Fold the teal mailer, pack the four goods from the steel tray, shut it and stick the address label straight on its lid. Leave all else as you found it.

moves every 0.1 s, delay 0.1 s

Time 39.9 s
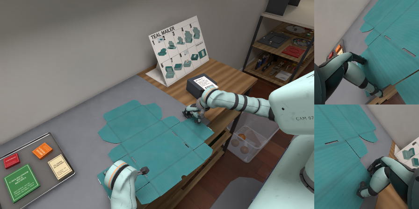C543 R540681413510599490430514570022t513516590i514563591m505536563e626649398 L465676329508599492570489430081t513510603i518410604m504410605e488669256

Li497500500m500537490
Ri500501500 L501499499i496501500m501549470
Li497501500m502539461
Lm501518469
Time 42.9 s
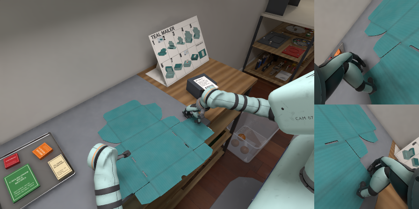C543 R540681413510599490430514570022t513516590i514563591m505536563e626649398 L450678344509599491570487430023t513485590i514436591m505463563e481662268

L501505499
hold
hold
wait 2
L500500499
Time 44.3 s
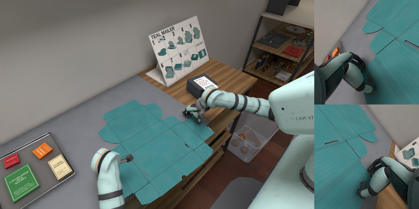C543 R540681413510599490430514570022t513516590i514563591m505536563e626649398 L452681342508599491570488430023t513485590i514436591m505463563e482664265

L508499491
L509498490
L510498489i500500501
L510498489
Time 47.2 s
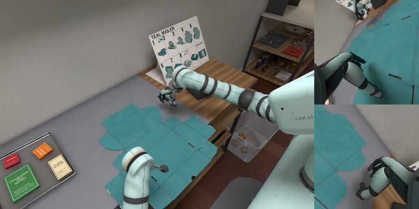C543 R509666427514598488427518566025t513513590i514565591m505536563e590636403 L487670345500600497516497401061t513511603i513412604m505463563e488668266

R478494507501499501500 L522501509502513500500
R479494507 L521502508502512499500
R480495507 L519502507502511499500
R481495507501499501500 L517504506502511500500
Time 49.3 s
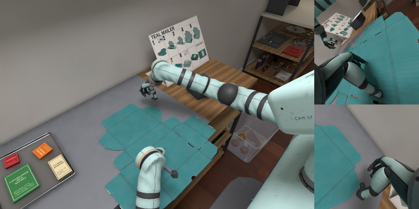C543 R489663433513599489425517564025t513513590i514565591m505536563e570626397 L502678353500600502483502401061t513511603i513412604m505463563e494671267

hold
Lt500499501
Lt501499501
hold
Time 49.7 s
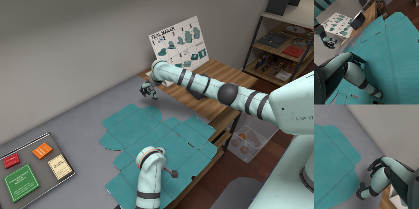C543 R489663433513599489425517564025t513513590i514565591m505536563e570626397 L502678353500600502483502401061t512511603i512412604m505463563e494671267

Lt501498501i501498500
hold
L500501499501500500500
L501501499503500501500
L501501499504500503500
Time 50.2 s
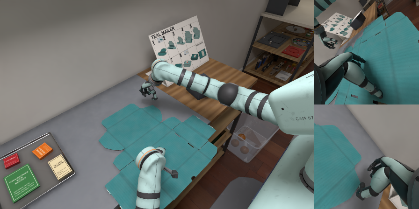C543 R489663433513599489425517564025t513513590i514565591m505536563e570626397 L502678353499600504483504402061t513511603i513411604m505463563e495672267

L501501499504500504500t501498501
L501501498505500505500
L502501498506500505500
L502501498506500505500
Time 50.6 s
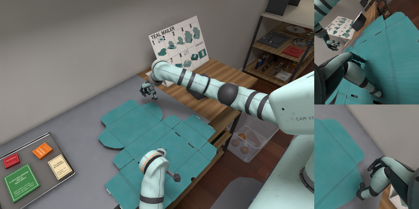C543 R489663433513599489425517564025t513513590i514565591m505536563e570626397 L502678353492599510483509402062t513511603i513411604m505463563e497673264

L501501498506500506500
L501501498506500505500t501497501
L501501498506500504500
L501501499504500504500
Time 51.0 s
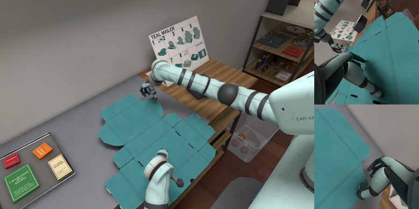C543 R489663433513599489425517564025t513513590i514565591m505536563e570626397 L502678352485597518482515403061t513511603i513410603m505463563e499675260

L501501499503500503500i500501500
hold
hold
L500501498
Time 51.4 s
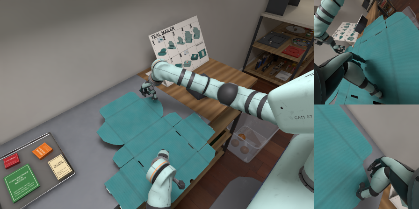C543 R489663434513599489425517564025t513513590i514565591m505536563e570626397 L503678353482596520482517403062t513512603i513411603m505463563e500675259

Lt501496501i499502500
Li499503501
Li500505501
Li500506502
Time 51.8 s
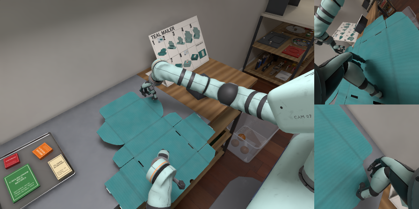C543 R489663434513599489425517564025t513513590i514565591m505536563e570626397 L503678353482596520482517403062t513512603i513412603m505463563e500675259

Li500507502
Lt501495501i500508502
Li500508502
Lt502494502i501508502
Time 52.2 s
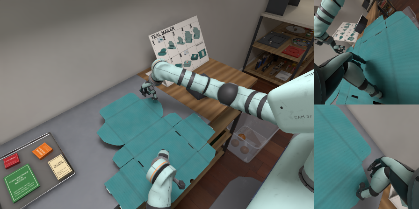C543 R489663434513599489425517564025t513513590i514565591m505536563e570626397 L503678352482596520482517403059t513511603i513416605m505463563e500675259

Li501508502
Lt502494501i501508502
hold
hold
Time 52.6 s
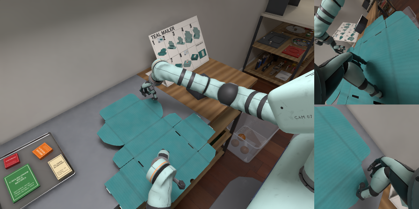C543 R489663434513599489425517564025t513513590i514565591m505536563e570626397 L503678352482596520482517403057t513511603i513419606m505463563e500675259

hold
Lt501496500
hold
Li500505501
Lt502496501i501505501
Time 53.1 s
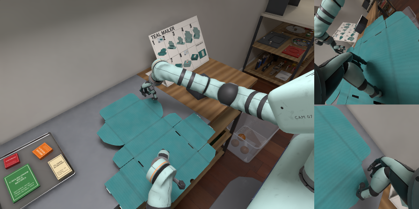C543 R489663434513599489425517564025t513513590i514565591m505536563e570626397 L503678352483596520482517403056t513510602i513419606m505463563e500675259

Li501504501
Lt501496501
Li501503500
hold
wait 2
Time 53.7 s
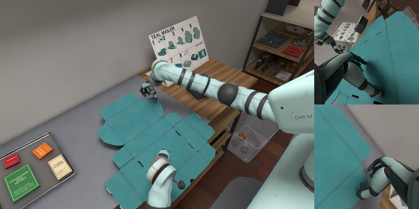C543 R489663434513599489425517564025t513513590i514565591m505536563e570626397 L503678352482596520482517403056t513510603i513418605m505463563e500675259

hold
hold
Li501504501
Li501505501
hold
Li500506501
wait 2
Li500507501
hold
Lt501496500
hold
Li501507501
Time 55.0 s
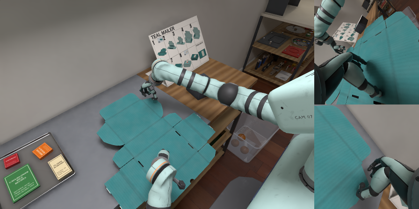C543 R489663434513599489425517564025t513513590i514565591m505536563e570626397 L503678352483596520482517403055t513509602i513420605m505463563e500675259

hold
hold
hold
Lt500497500
hold
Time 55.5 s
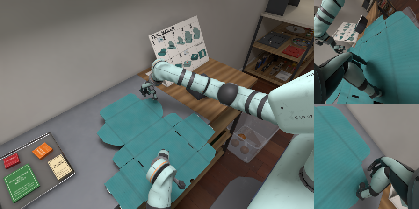C543 R489663434513599489425517564025t513513590i514565591m505536563e570626397 L503678352483596520482517403055t513509602i513420606m505463563e500675259

Li501506501
hold
Lt501496501
hold
Lt502496501
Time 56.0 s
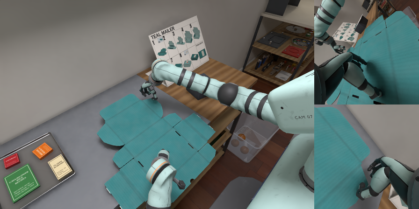C543 R489663434513599489425517564025t513513590i514565591m505536563e570626397 L503678352483596520482517403055t513510602i513421606m505463563e500675259

hold
hold
Lt503497500
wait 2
Lt504497501
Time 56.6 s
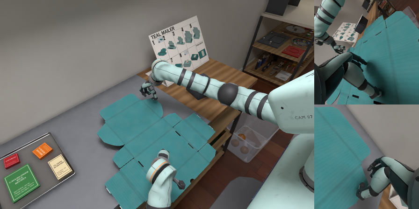C543 R489663434513599489425517564025t513513590i514565591m505536563e570626397 L503678352483596520482517403055t513509602i513421606m505463563e500675259

Lt503497501
hold
hold
R500500499499500499500
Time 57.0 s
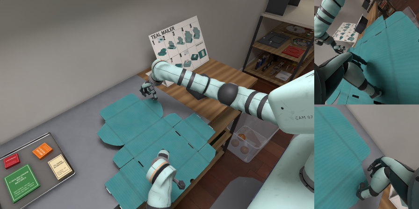C543 R489663434513599489425517564025t513513590i514565591m505536563e570626397 L503678352483596521481517403054t514509602i513421606m505463563e500675259

R500504499498500498500
R501506499498500498500
R501507498498500497500
R501506497498500497500
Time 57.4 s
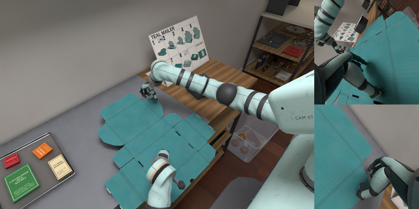C543 R489665434516598486426521564025t513513590i514565591m505536563e567624396 L503678352482596521481517403054t514509602i513421606m505463563e500675259

R502505497498500498500
R504504495499500498500 Li500505501
R506502493
R507501493
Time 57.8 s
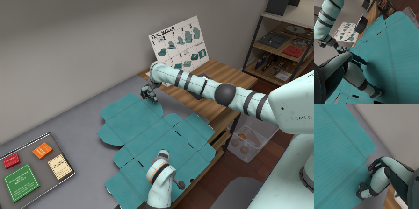C543 R490668432519597484427525563025t513513590i514565591m505536563e568626395 L503678352483596521481517403054t514509602i513421606m505463563e499675259

R507500492
R507499492500500501500
R506499493
R504497495 L500503499500500499500
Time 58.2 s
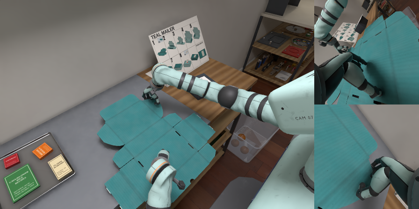C543 R493669430518597484427524563026t513513590i513566592m505537563e571629397 L503678352483596521481517403054t514509602i513421606m505463563e499675259

R503495496 L499503500498500498500t503498500
R502493496501499500500m500500499 L499503500496500497500i500504500
R501491497501499501500 L498503501495500495500t503498500
R503487496501499502500i500497499 L498503501494499494500t504498500i500503500e499498509
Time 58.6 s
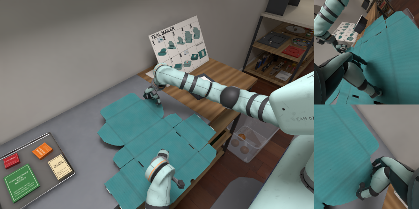C543 R494667429518597485426524563027t513513590i513568592m505537563e573630398 L503678352486598517481514403053t515508602i513421606m505463563e498674261

R505483494502498502500 L498503501493499494500i500503501
R507480492502498503500i500496499 L499503501493500494500i500504501
R509478491502498504500m499500500 L499504501493500494500t500499501i499503501
R511477489503498504500 L498504500494499495500t496502501
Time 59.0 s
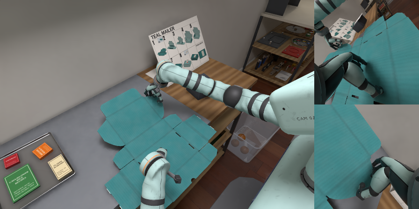C543 R496660427514598488424518562027t513513590i513568592m505537562e579631401 L503677353496599509482508402051t518507602i513422606m505463563e496673265

R512476487503498503500i501495498 L498504500494499497500t495503501i500502500
R513476485503497503500i501494498 L499504500495500499500t496503501i500502500
R513477484503497504500 Li500501500
R514480484502498503500i501493497m500501502
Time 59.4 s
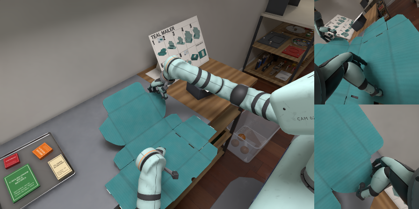C543 R501650421508599494421510561027t513513590i513568592m505536561e586631404 L502677353501600505482505402055t513510603i513422606m505463563e495672267

R515481485501498502500i501493497 Li501500500
R514484487500497501500i501493497
R511489489
R507493492500499500500
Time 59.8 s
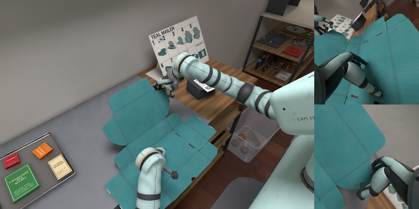C543 R507643416505600496419506558025t513513590i513566591m505536562e591630406 L502678353501600504483505402055t513510603i513421606m505463563e495672267

Lt500501500
Rm501501502
L500503499498500500500
Li500501500
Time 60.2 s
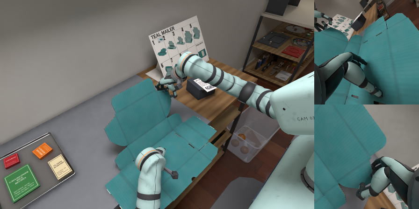C543 R509642414505600496419506558025t513513590i513565591m505537562e592630406 L502678353501600504483504402056t513511603i513421606m505463563e495672267

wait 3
Ri500497498
Ri500497499
Rm499500501 Li499502501
Ri500498499
Li500502501
hold
Li500501500
Li500500499
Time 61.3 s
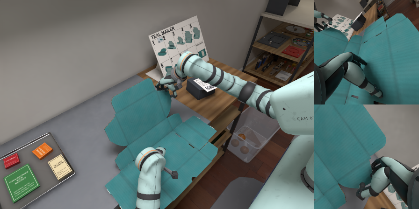C543 R509642414505600496419506558025t513513590i513565591m505537563e592630406 L502678353501600504482504402056t513511603i513422606m505463563e495672267

Ri500498499m500499500 Li500499499
hold
Ri500499499m500500499
Ri500499500 Li500501501
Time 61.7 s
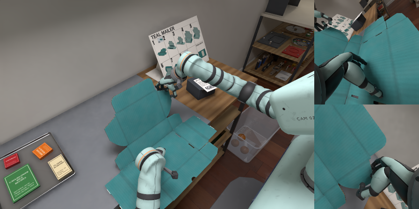C543 R509642414505600496419506558025t513513590i513565591m505536562e592630406 L502678353501600504482504402056t513511603i513421605m505463563e495672267

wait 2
Ri500499500
Li500500499
Ri500499500 Lt500499500i500499499
Ri500500499
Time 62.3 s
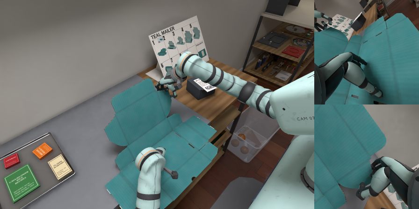C543 R509642414505600496419506558025t513513590i513565591m505537562e592630406 L502678353501600504482504402056t513511603i513421606m505463563e495672267

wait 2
Ri500499500m500500501 L500503500i500500501
Li500501501
Li500502501
Li500501500
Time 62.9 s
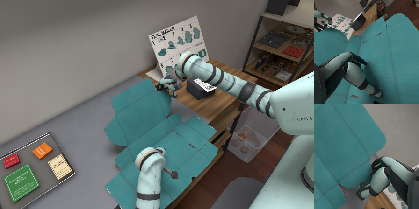C543 R509642414505600496419506558026t513513590i513566591m505537563e592630406 L502678353501600504482504402055t513510603i513421606m505463563e495672267

hold
Lt500499500i501500500
Lt501498500i500499500
Ri500498500m500500499
Lt501497500
hold
Lt501498500
Lt502498500i500499499
R502497498 Li500498499
R504493495500499501500
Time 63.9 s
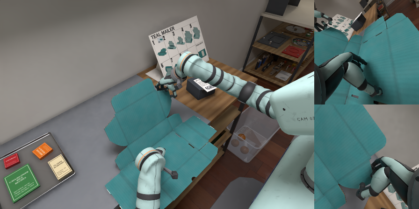C543 R509641414505600496419506558026t513513590i513566592m505537562e592630406 L502678353501600504482504402052t515507603i513421605m505463563e495672267

R508490492501498501500 Li500499500
R512489488501497501500 Lt499501501i500500501
R515490485501497501500 Lt498504501i500501501
R518490482501497502500e513500503 Lt498504500i499500500
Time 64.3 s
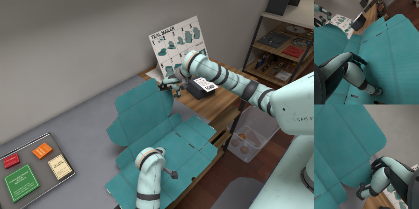C543 R513638409503600498416504555026t513513590i513566592m505537562e596629408 L502677353501600504482504402053t514508604i513421606m505463563e495672267

R519491480501496502500i500499499
R520493479501496501500 Lt499501500i500499500
R520495480500497501500 Li500499500
R520496481500497501500i500498499
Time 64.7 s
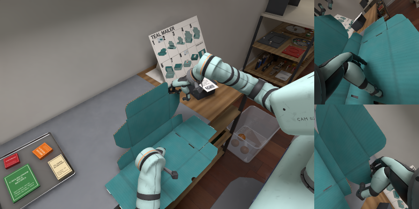C543 R522635401500600500414500551026t513513590i513566591m505537562e603628409 L502678353501600504482504402056t513511603i513421606m505463563e495672267

R519498482500496500500e514500501
R517500484 Li500498499
R515501486499498500500
R513501487499497500500
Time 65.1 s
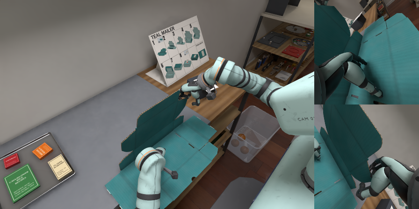C543 R530635394499600500412499547025t513513590i513565591m505537562e610628410 L502678353501600504482504402056t513511603i513421605m505463563e495672267

R512501488 Li500499500
R509501490500498499500
R506500494i500499500e502503499
Li500501501
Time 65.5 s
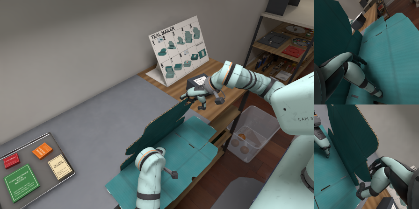C543 R534636390500600500410500544025t513513590i513565591m505537562e613628410 L502678353501600504483504402056t513511603i513421606m505463563e495671267

hold
R500500499
hold
Ri500499500 Li500499499
hold
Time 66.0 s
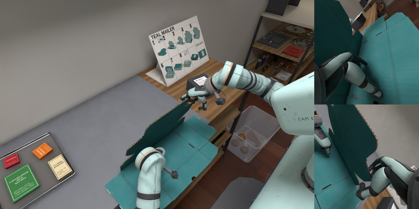C543 R534636390500600500410500544025t513513590i513565591m505537562e613628410 L502678353501600504483504402056t513511603i513421606m505463563e495671267

Li500498499
hold
Li499499500
Li500500501
R499498501
R496497505500501500500
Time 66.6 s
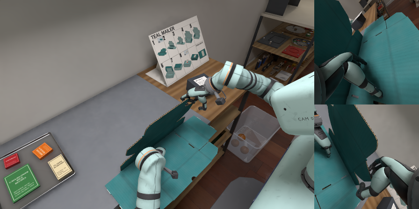C543 R534636390500600500410500544025t513513590i513565591m505537562e612628410 L502678353501600504482504402056t513511603i513421606m505463563e495671267

R492496510500502500500 Li500499499
R488496513500502500500 Li500498499
R484497516500503500500
R483498517500503501500 Li500498500
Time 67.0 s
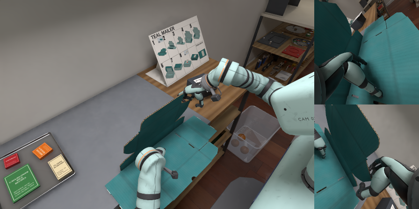C543 R529635395501600499412501547025t513513590i513565591m505537562e609627410 L502678353501600504483504402056t513511603i513421606m505463563e495671267

R483499517501503500500e485506497 Lt501499500
R484500516500503500500i500500501
R486500513500503500500 Li500498499
R490500510500502499500
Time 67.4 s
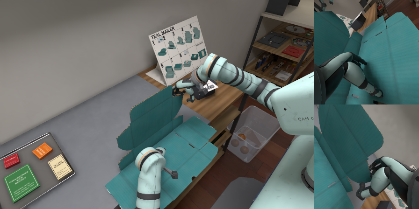C543 R522635402501600499414501551025t513513590i513565592m505537562e603629409 L502678353501600504482504402056t513511603i513421606m505463563e495671267

R494500506 Lt500499500
Lt500498500
hold
Ri500500499 Lt500497500
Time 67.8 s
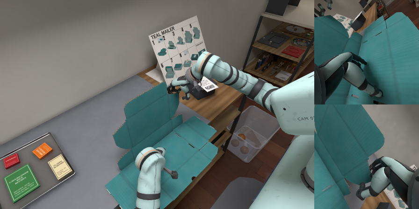C543 R520636404502600499414502552026t513513590i513566592m505537562e601629409 L502678353501600504482504402056t513510603i513420605m505463563e495671267

Lt501497501i500500501
Lt501496501
R500499500 Lt501495501i499501500
R500499501i500499500 Lt501495501
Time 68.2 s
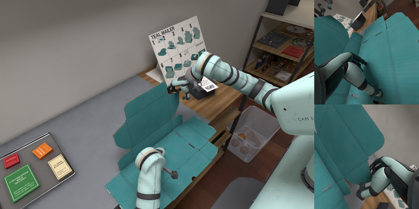C543 R520636404502600499414502552026t513513590i513566591m505537562e601629409 L502678353501600504482504402054t513509603i513420606m505463563e495671267

hold
R500499500 Lt501498500
hold
Li500502501
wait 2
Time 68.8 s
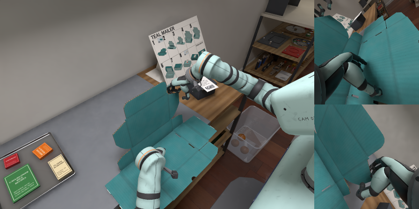C543 R520636405502600499414502552026t513513590i513566591m505537562e601629409 L502678353501600503482503402053t513508603i513421606m505463563e495671267

hold
Lt501499500
hold
Lt502499500i500501500
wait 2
Li499500500
Ri500499499 Lt503499500i499500500
R498500502500501500500 Li499500500
R494502506 Lt504499500i500499500
R489503510500502499500i500499500 Lt504499500
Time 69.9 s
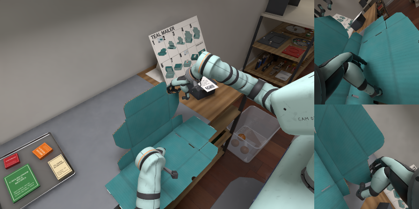C543 R519636405502600498415502552025t513513590i513565591m505537562e600629408 L502678353501600503482503402053t514508603i513420606m505463563e495671267

R485505513499503498500
R483507515499503499500e482506495
R483509516500503499500
R484510516500503499500 Lt503499500i500498499
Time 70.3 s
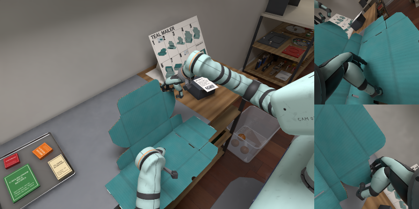C543 R512639411504600497417505556025t513513590i513565591m505537562e594631407 L502678353501600503482503402053t515507602i513420606m505463563e494672267

R485509515499503499500
R488508512i500500501
R490508509500502499500i500501500 Lt503499500
R494506506i500501500
